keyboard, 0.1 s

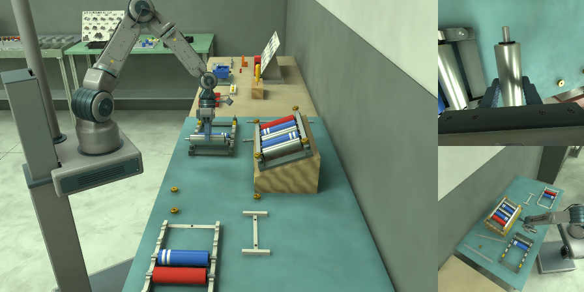R -63 675 1387, -2 95 -31, -8 -31 -95, 39. Base. Camera 1637, -1 46 89, 100 3 0

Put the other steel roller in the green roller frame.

> d2 w24 k1 x9
